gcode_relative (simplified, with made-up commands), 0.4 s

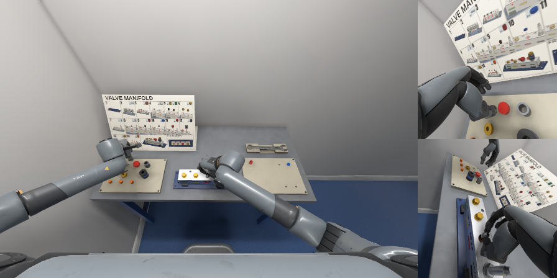R 455 6 69, -1 0 -100, 62 79 0, 4, tips 17 30 109, 25 57 109, 6 45 63, -14 43 57. L 542 394 101, 1 0 -100, -86 -50 -1, 38, tips 16 -19 123, 26 -74 125, 6 -74 125, -13 -41 66. Base. Head 0 52. Camera 126 0 752, 62 0 -78, 0 -100 0

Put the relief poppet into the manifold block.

T1 G91 G1 X-0.5 Y-0.3 Z-6.3 A0.0 B0.0 C0.0 S0.5
T2 G91 G1 X0.0 Y0.0 Z0.0 A0.0 B0.0 C0.0 S38.8
